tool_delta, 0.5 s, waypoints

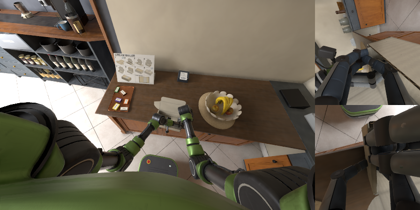R 214 892 346, -18 98 6, -95 -19 25, 2, tips 0 -5 138, 12 14 144, -12 14 144. L 194 852 306, 93 35 -12, -29 89 34, 0, tips 0 -5 139, 12 -5 145, -12 0 144. Base. Camera 925, 0 86 51, 100 0 0

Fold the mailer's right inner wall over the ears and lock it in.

R501499511500501500498t500507499i500491497m500488496 L504508501499501500500t500485489i500522488m500520488
